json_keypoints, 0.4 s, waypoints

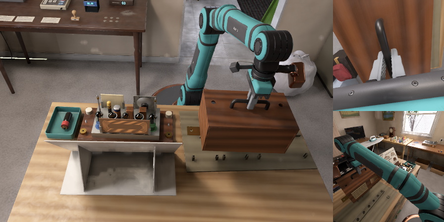R 706 17 316, 0 -1 -100, -99 11 0, 12. Camera 1329 -367 954, -68 11 -72, 11 99 5
{"arm": {"points": [706.2, 17.6, 436.1, 721.9, 15.2, 316.0, 689.6, 18.7, 316.1]}}

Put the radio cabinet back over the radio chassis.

{"arm": {"points": [633.1, -51.7, 455.9, 643.2, -52.8, 336.0, 623.4, -50.4, 335.9]}}
